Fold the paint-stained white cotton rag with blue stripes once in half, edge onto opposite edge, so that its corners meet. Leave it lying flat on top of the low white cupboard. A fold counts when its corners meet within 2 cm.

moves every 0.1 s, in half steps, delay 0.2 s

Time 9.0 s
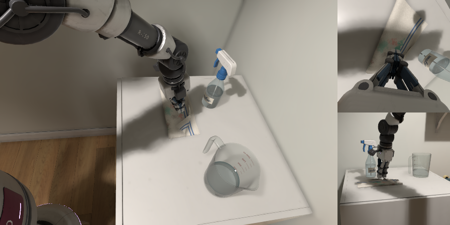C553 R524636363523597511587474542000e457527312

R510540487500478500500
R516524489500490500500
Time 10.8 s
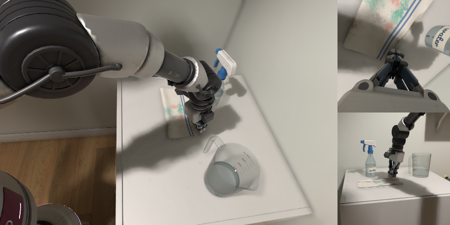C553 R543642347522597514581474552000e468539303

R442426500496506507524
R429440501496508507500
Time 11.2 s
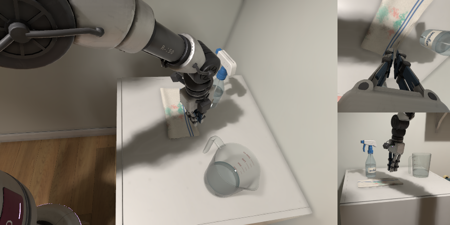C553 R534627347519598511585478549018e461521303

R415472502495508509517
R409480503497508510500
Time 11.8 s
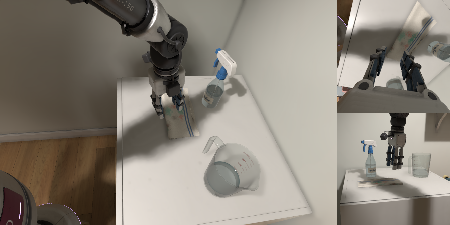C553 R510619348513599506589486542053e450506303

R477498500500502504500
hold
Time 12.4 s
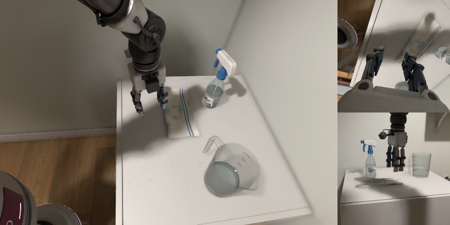C553 R499618348510599504591489540060e444502304

hold
hold
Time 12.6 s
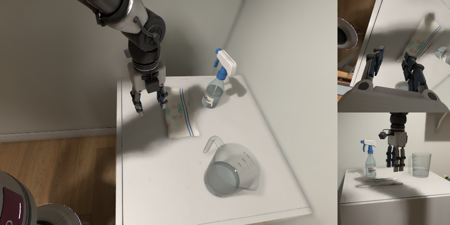C553 R499618348510599504591490540060e445502304

hold
hold
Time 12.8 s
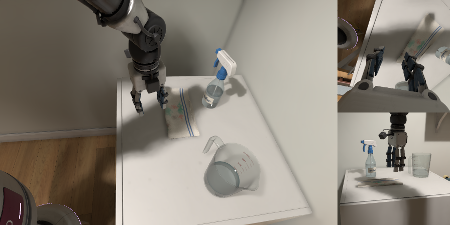C553 R499618348509599504591490540060e445502304

hold
hold
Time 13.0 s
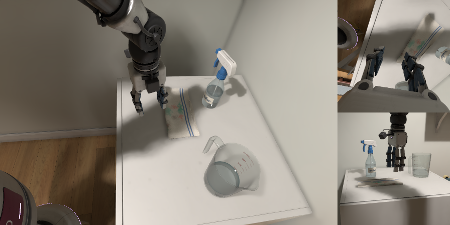C553 R499618348509599504591490540060e445502304

hold
hold
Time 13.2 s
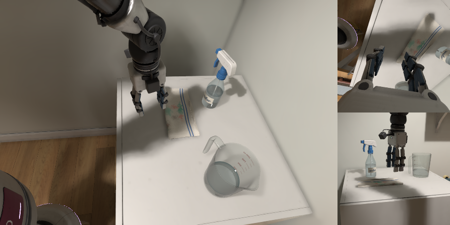C553 R499618348509599504591490540060e445502304

done
